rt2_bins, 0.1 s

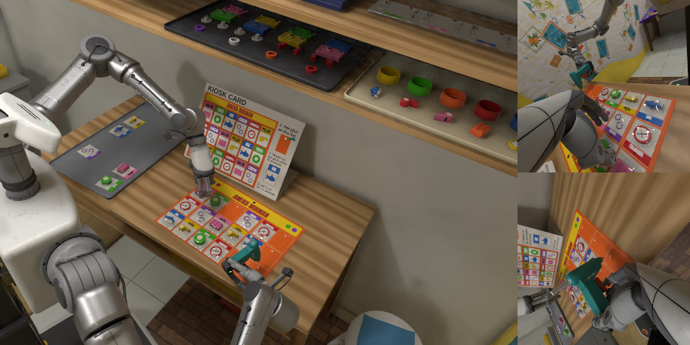R 432 -296 104, -11 99 2, 47 7 -88, 44, tips 14 26 137, 27 106 137, 8 65 129, -14 65 127. L 544 21 86, 1 -2 -100, 28 96 -2, 51, tips 13 -17 134, 26 -84 136, 7 -84 135, -11 -43 71. Base. Camera -26 -772 1063, 54 50 -68, 74 -67 9

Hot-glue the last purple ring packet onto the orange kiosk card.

0 128 128 128 128 128 128 185 128 128 128 128 128 128 128 128 128 128 128 128 121 146 128 128 128 118 131 128 128 128 128 128 128 128 128 128 128 128 128 128 128 128
